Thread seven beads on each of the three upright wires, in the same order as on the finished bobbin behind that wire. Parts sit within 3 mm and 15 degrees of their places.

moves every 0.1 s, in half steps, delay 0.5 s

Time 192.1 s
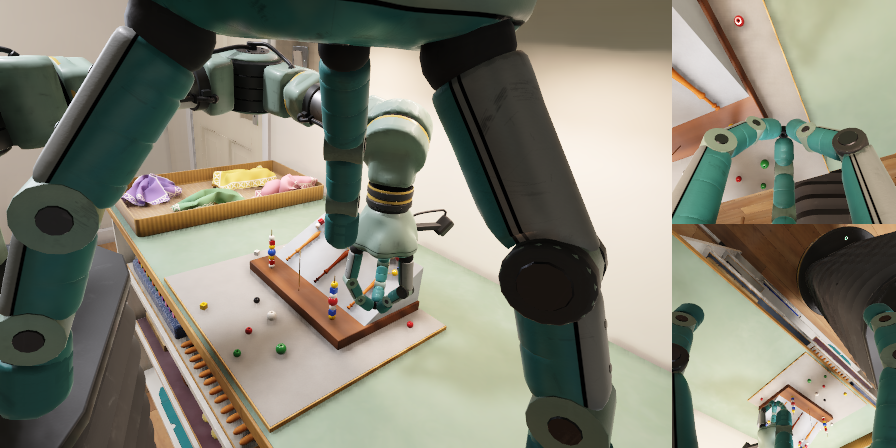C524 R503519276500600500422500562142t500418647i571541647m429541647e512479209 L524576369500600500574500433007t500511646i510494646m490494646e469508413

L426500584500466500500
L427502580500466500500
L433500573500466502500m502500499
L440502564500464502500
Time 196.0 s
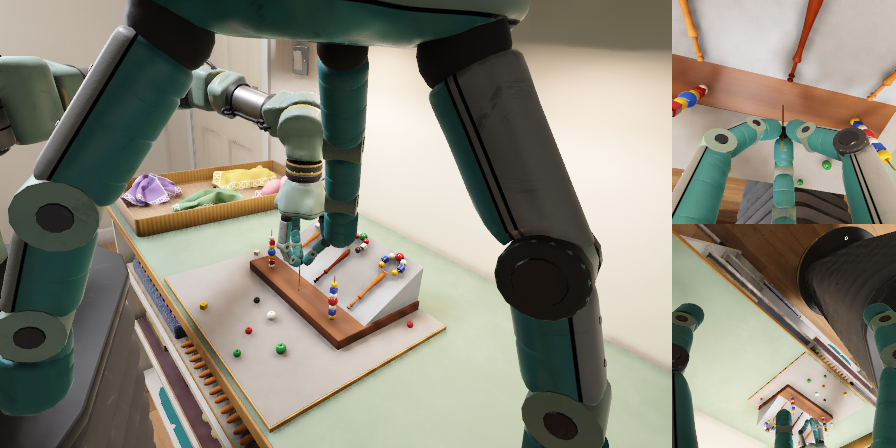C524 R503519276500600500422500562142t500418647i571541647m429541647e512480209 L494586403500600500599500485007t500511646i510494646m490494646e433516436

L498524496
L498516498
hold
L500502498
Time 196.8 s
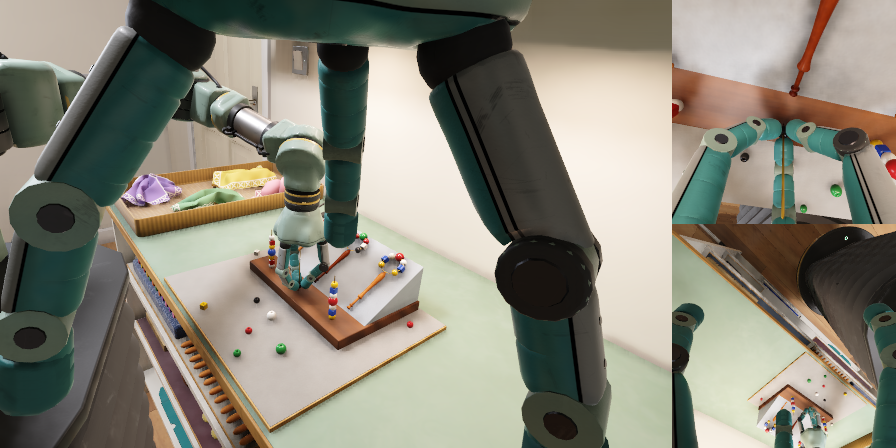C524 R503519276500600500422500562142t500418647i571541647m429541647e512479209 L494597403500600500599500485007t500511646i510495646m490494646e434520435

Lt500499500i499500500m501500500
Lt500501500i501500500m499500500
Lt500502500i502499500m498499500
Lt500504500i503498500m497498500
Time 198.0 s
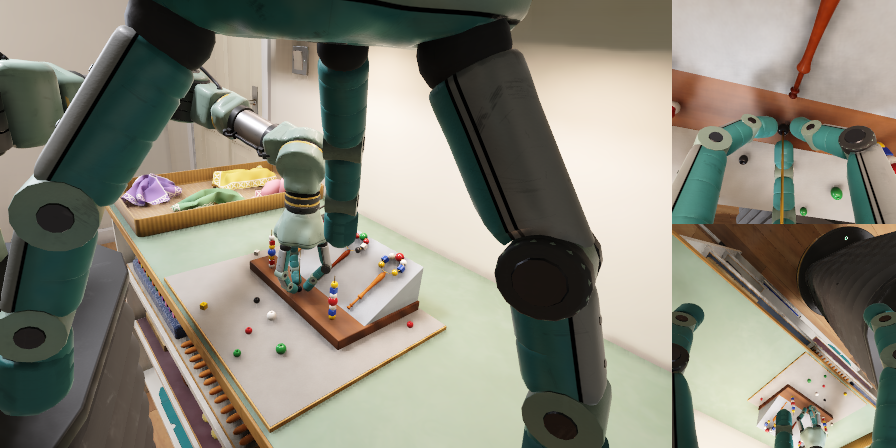C524 R503519276500600500422500562142t500418647i571541647m429541647e512479209 L494597403500600500599500485016t500516646i514492646m486492646e434520435

L498494498
L498488500
L498476500
L500464502
L500452502
L500442502
L500430498500498500500
L498418496500496500500
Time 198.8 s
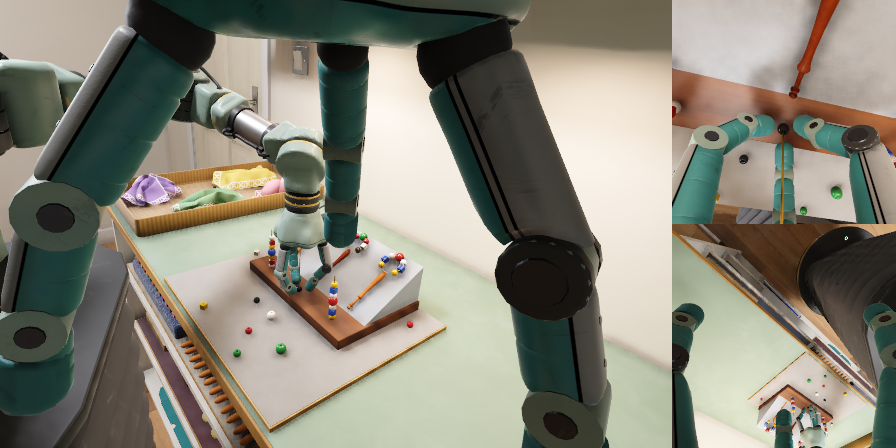C524 R503519276500600500422500562142t500418647i571541647m429541647e512479209 L494597403500600500599500485021t500518647i516491646m484491647e434520435

L492406501500492500500
L488404516500490500500
L482428549500488500500
L476458580498486500500
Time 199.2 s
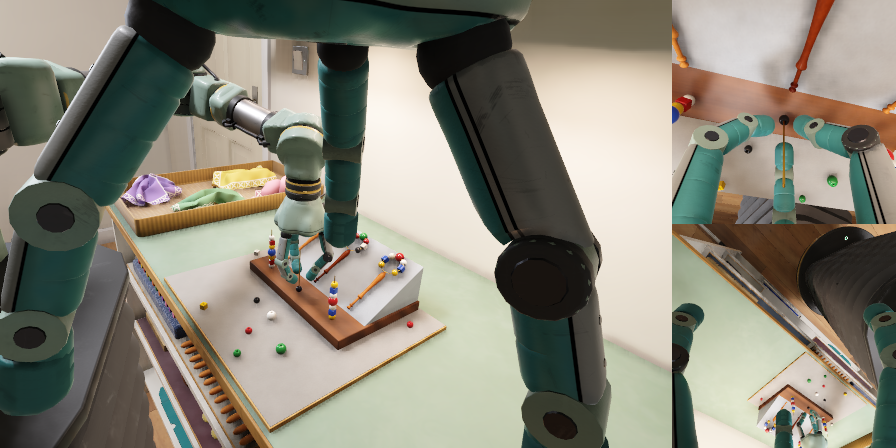C524 R503519276500600500422500562142t500418647i571541647m429541647e512479209 L494590403500600500599500485021t500518647i516491646m484491647e433517436

L470484601498486500500
L469494609498486500500
L472498610500486500500
L476500610500486500500
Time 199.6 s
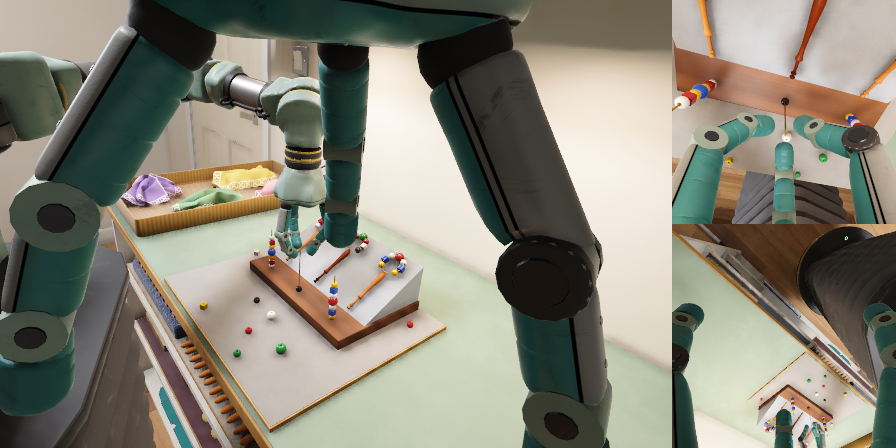C524 R503519276500600500422500562142t500418647i571541647m429541647e512479209 L493575405500600500599500490021t500518647i516491646m484491647e429510436

L475502608500484500500
L473502606500484500500
L469508605500484500500
L469520603500486500500
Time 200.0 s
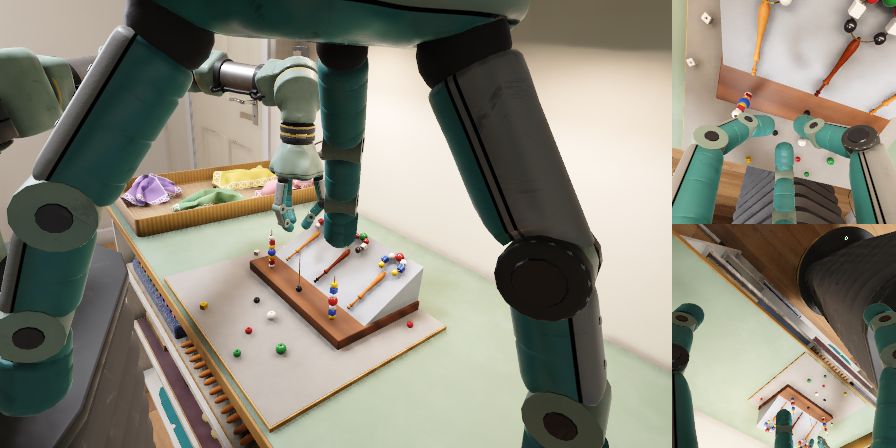C524 R503519276500600500422500562142t500418647i571541647m429541647e512479209 L490572418500600499600500496021t500518647i516491646m484491647e421510438

L474544584500486500500
L483568561500486500500
L492582531502486500500
L497586510502486500500
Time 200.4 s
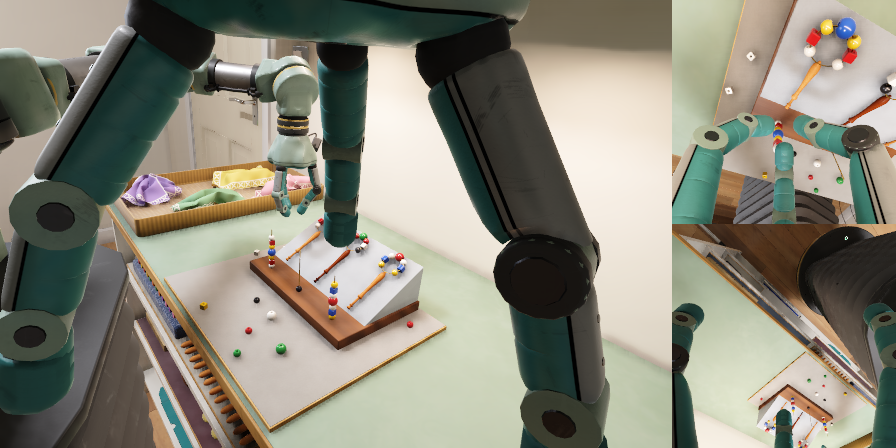C524 R503519276500600500422500562142t500418647i571541647m429541647e512479209 L486573436501600498600500505021t500518647i516491646m484491647e415511439

L502578498502490500500
L501566494500492500500
L503554494
L501542494e518510500
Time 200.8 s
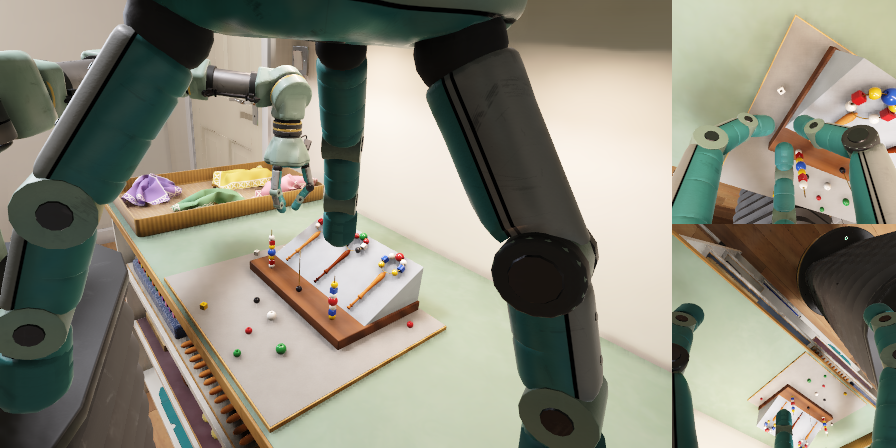C524 R503519276500600500422500562142t500418647i571541647m429541647e512479209 L482581452500600497599500514021t500518647i516491646m484491647e413515439

L501530496
L499516496
L498508498
hold
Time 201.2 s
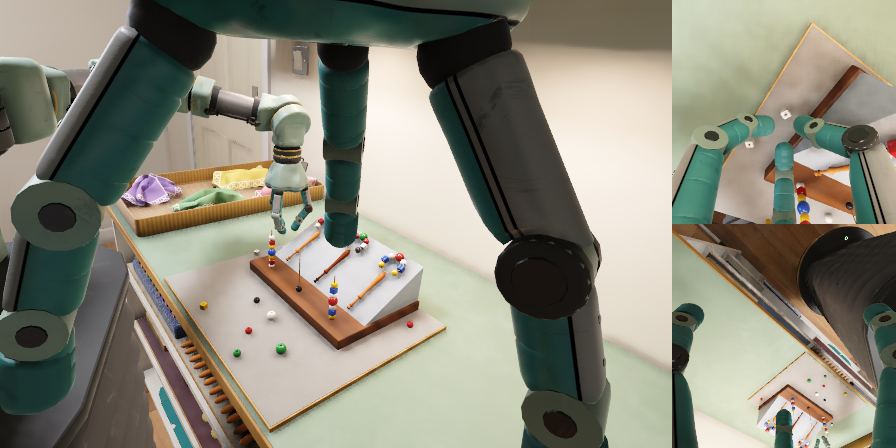C524 R503519276500600500422500562142t500418647i571541647m429541647e512479209 L482594452500600497598500520021t500518647i516491646m484491647e415519439

hold
hold
hold
L497502494
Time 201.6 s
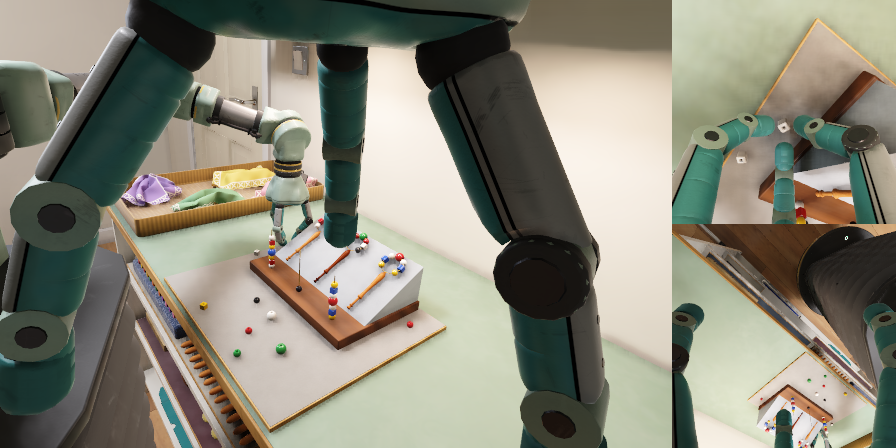C524 R503519276500600500422500562142t500418647i571541647m429541647e512480209 L483599452500600497598500520021t500518647i516491646m484491647e416520439

L495506493
L495508491
L495510493
L497510494
L498510496
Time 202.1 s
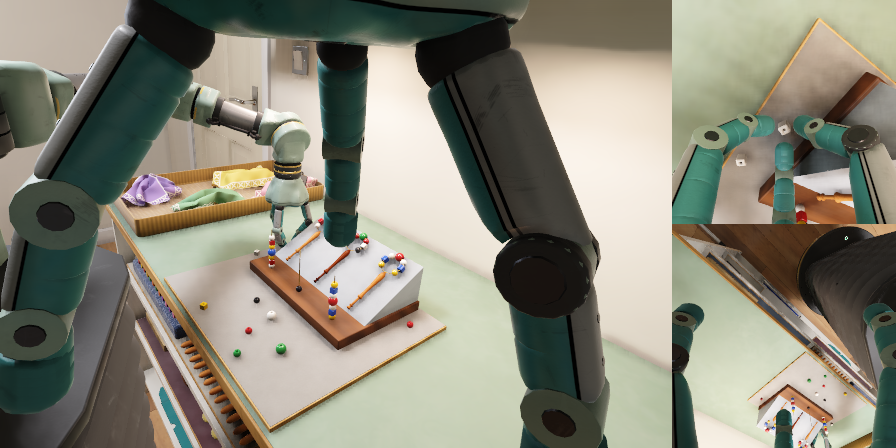C524 R503519276500600500422500562142t500418647i571541647m429541647e512480209 L483599452500600497598500520021t500518647i516491646m484491647e416520439

L500508498
L500506498
hold
hold
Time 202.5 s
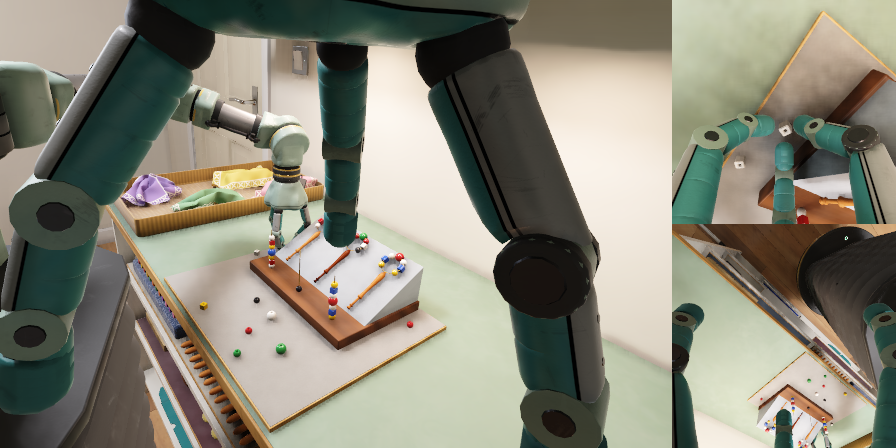C524 R503519276500600500422500562142t500418647i571541647m429541647e512480209 L482602451500600497598500520021t500518647i516491646m484491647e416521439

hold
Lt500495500i496502501m505502500
hold
Lt500495500i496502500m505503500
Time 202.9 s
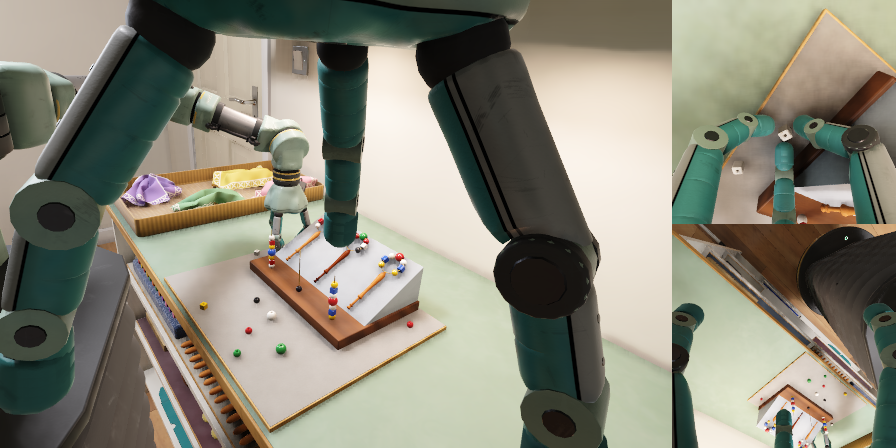C524 R503519276500600500422500562142t500418647i571541647m429541647e512480209 L482603451501600497598500520021t500518647i516491646m484491647e416521439

Lm502501500
Lt500496498i495503497m505503497
hold
Li495503498
hold
Li496502499m504502499
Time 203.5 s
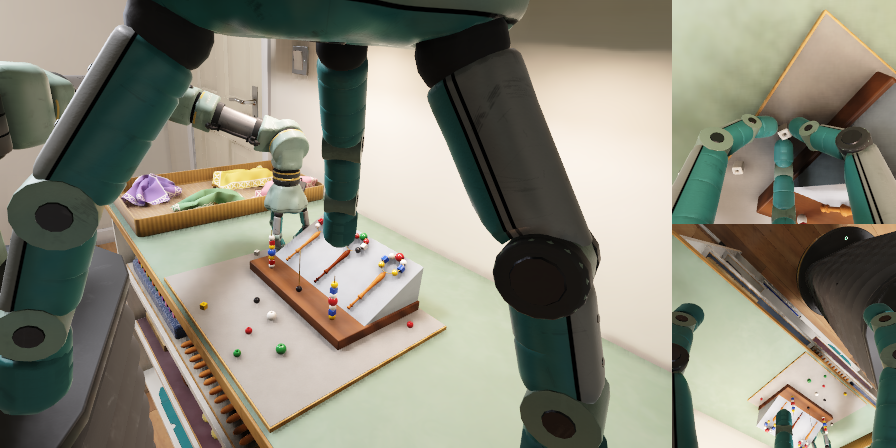C524 R503519276500600500422500562142t500418647i571541647m429541647e512480209 L482603451501600497598500520012t500513647i513493647m488493647e416521439

L498490498
L498482500
L496466502
L494452503
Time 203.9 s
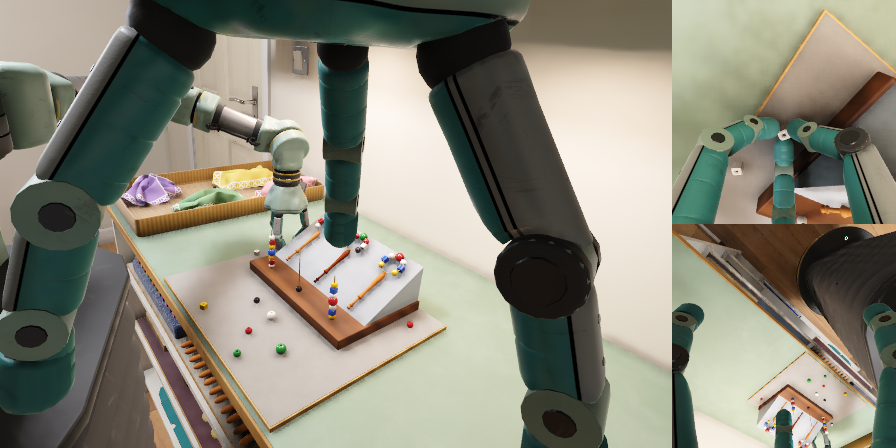C524 R503519276500600500422500562142t500418647i571541647m429541647e512480209 L482603451500600497598500520009t500512646i512493646m489494646e416521439

L492430501
L492412497
L495396491
L500388482500502500500
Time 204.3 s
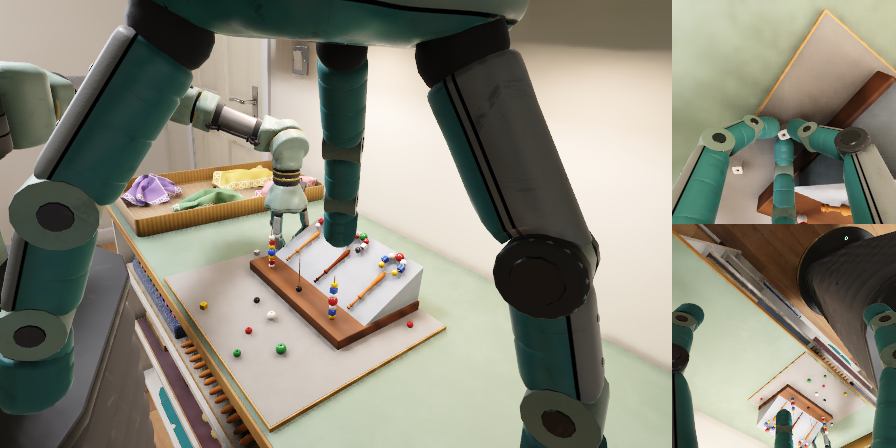C524 R503519276500600500422500562142t500418647i571541647m429541647e512480209 L482603451500600497598500520010t500512646i512494647m489494647e416521439

L506390465500506500500
L510398448500512500500
L517424427500516500500
L523452408500518500500t500498500i495502498m504502498
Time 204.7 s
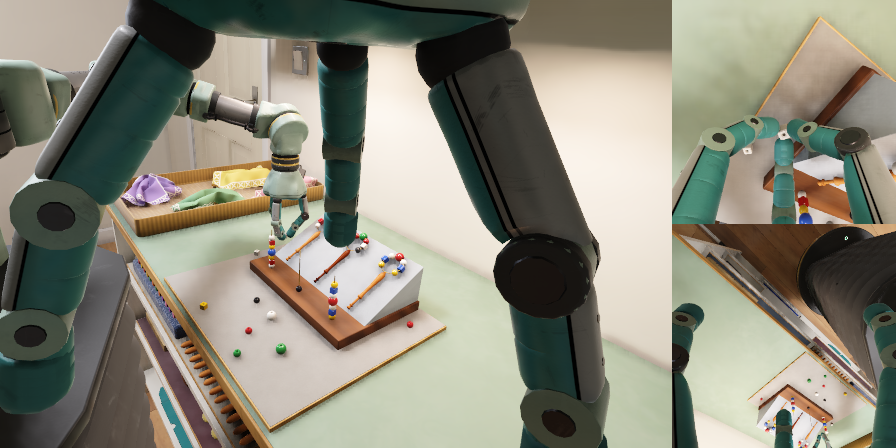C524 R503519276500600500422500562142t500418647i571541647m429541647e512480209 L481591452501600497598500520009t500512646i512494647m489494647e412517439

L529478394500520502500
L530492387500520502500
L530498385500520502500e552488493
L530498385500518500500
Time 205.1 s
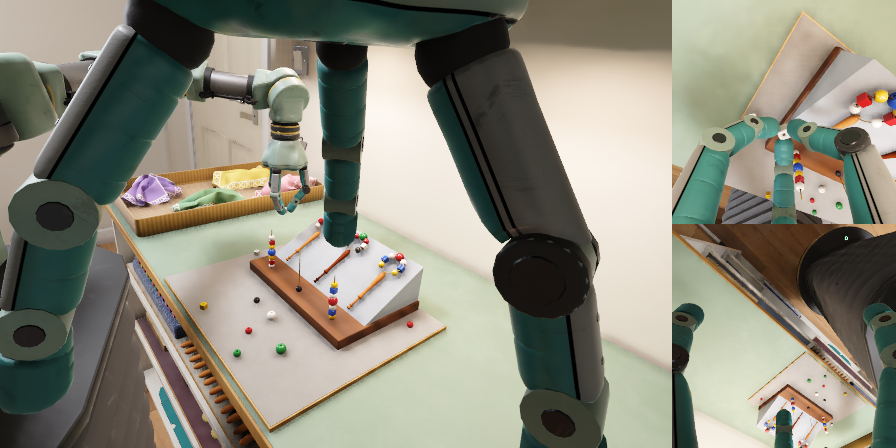C524 R503519276500600500422500562142t500418647i571541647m429541647e512480209 L482576448501600497598500518009t500512646i512494647m489494647e411513439

L529498392500518500500
L526500400498518498500
L523502412498518500500
L520504423498518500500
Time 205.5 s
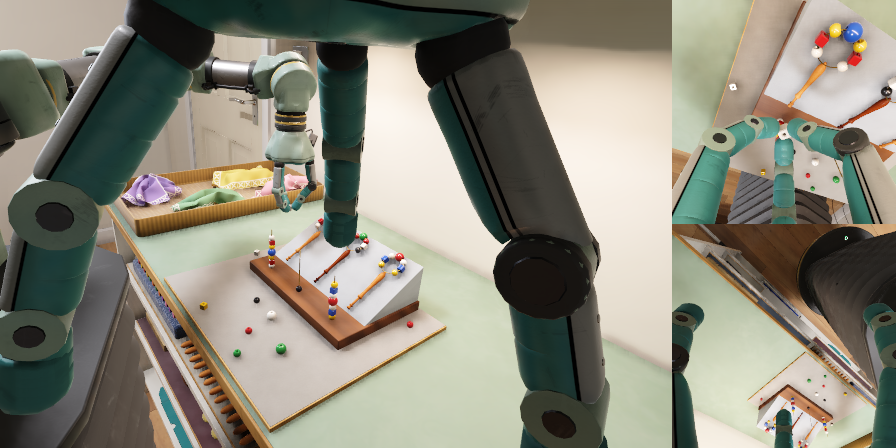C524 R503519276500600500422500562142t500418647i571541647m429541647e512480209 L486571433500600498600500507010t500512647i512494647m489494647e415511439

L517512439500516500500
L511518458500512498500
L505520475500508498500
L500516488
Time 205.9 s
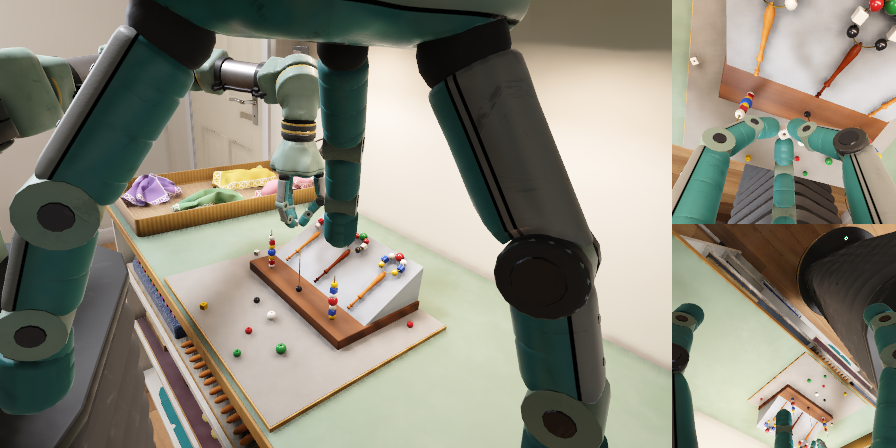C524 R503519276500600500422500562142t500418647i571541647m429541647e512479209 L491571415500600498600500497010t500512647i512494647m489494647e424509437

L497508494
hold
hold
hold
